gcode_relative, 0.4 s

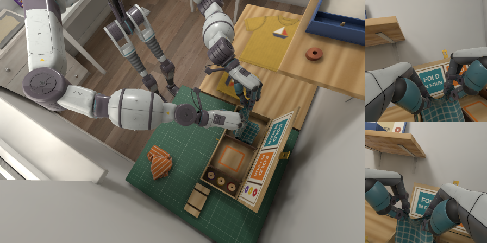R 880 20 965, 20 55 -81, 85 32 42, 0, tips 21 46 154, 25 66 155, 8 56 79. L 857 90 966, 51 -26 -82, -85 -32 -42, 0, tips 21 -49 154, 25 -67 155, 9 -56 79. Base. Camera 990 -231 1666, -36 9 -93, 63 76 -17

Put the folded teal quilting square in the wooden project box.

T1 G91 G1 X11.9 Y-3.1 Z-44.7 A-4.3 B10.0 C-0.7 S0.6
T2 G91 G1 X11.3 Y-0.3 Z-44.4 A-4.2 B10.5 C-0.2 S0.6
